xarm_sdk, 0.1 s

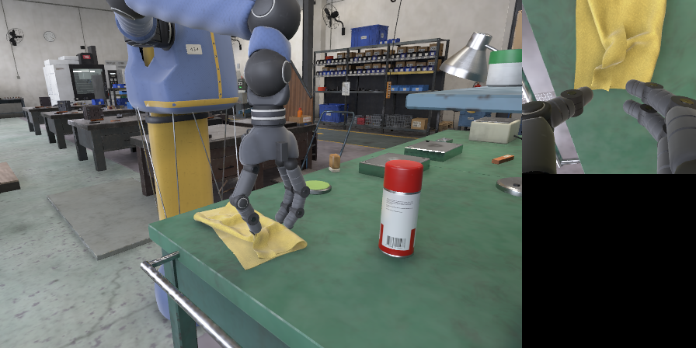R 1005 -436 925, 0 0 -100, 21 98 0, 42, tips 0 -33 177, 15 32 178, -15 32 178. Camera 1411 -822 1175, -72 64 -28, 67 74 -3
arm.set_servo_cartesian([1005.0, -436.2, 925.3, -180.0, 0.3, 167.6])
arm.set_gripper_position(237)
arm.move_thumb(0.0, -33.3, 176.8)
arm.move_index(15.2, 31.7, 178.1)
arm.move_middle(-15.2, 31.6, 177.9)

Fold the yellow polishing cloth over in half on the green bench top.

arm.set_servo_cartesian([1005.4, -436.0, 925.1, -179.8, 0.4, 167.6])
arm.set_gripper_position(225)
arm.move_thumb(0.0, -31.3, 176.8)
arm.move_index(15.2, 29.7, 178.1)
arm.move_middle(-15.2, 31.3, 177.6)
